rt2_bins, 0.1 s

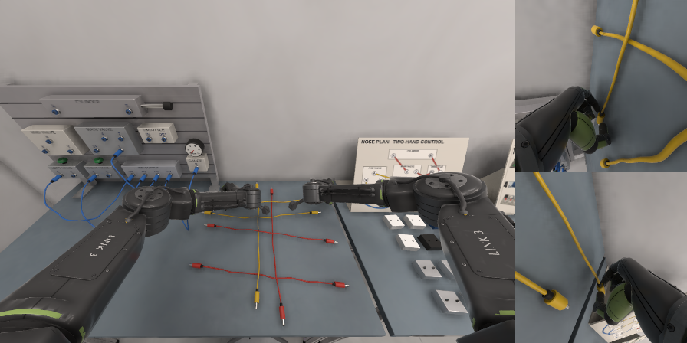R 594 -310 877, 0 -71 -71, 100 -1 0, 3, tips 17 34 106, 18 58 108, 7 45 63, -10 42 57, -22 42 52. L 598 145 852, 1 70 -71, -100 2 0, 13, tips 17 -28 106, 17 -67 108, 6 -44 75, -10 -40 66, -21 -39 60. Base. Head 0 40. Camera 110 -1 1440, 76 0 -65, 0 -100 0

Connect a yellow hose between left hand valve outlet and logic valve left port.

0 128 128 128 128 128 128 255 128 128 128 128 128 128 128 128 128 128 128 128 128 128 128 128 128 128 128 128 128 237 128 126 128 128 130 128 128 128 128 128 128 128 128 128 128 128 128 128 128 128
